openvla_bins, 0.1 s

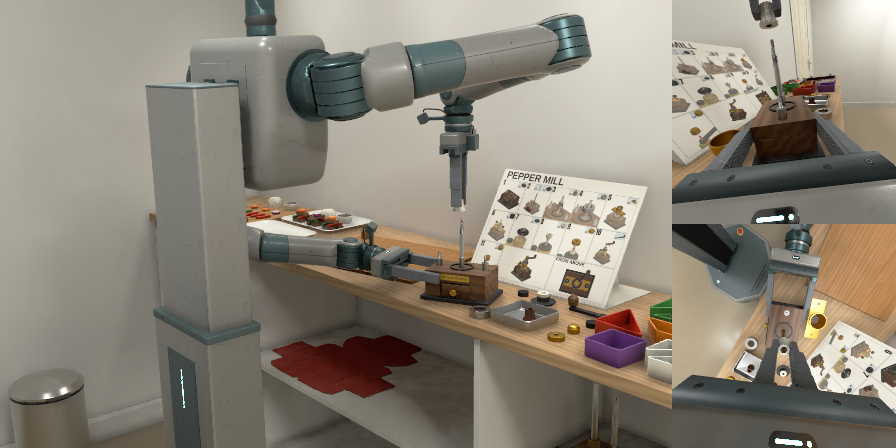R 290 -55 1877, 4 97 22, 47 -21 86, 20. L 261 118 1935, 88 16 -45, -48 21 -85, 100. Base. Camera 607, -3 -97 -22

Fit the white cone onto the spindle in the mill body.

129 130 128 128 128 128 15 128 128 128 128 128 128 179 128 128 128
